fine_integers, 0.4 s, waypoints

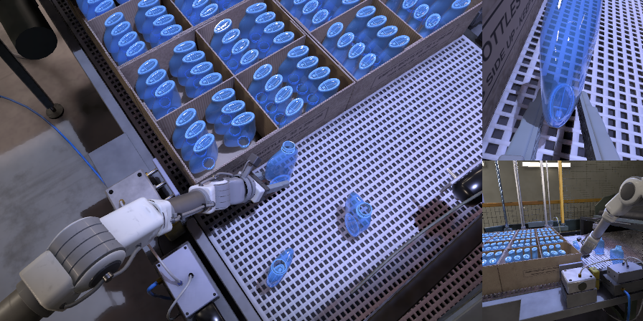R 800 106 632, 76 -3 -65, 11 -98 18, 33. Camera 511 -175 1622, 22 36 -91, 82 -57 -2
79989,10638,63234,27409,2656,12567,3337

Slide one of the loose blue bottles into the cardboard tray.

81544,6755,63677,26291,-294,14969,2377
